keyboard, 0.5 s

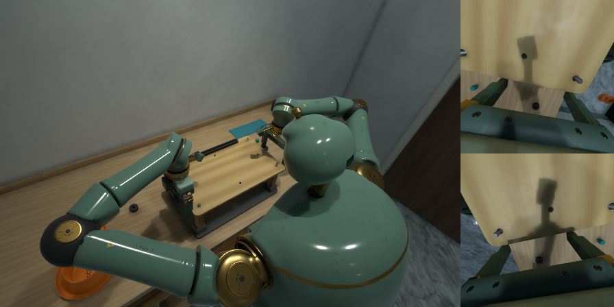R 227 620 705, 2 100 1, -59 0 81, 110. L -114 621 460, -1 100 -1, 59 0 -81, 110. Base. Camera 772, 5 67 74, 100 -8 0

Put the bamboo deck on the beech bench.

R> d1 r30 L> r29
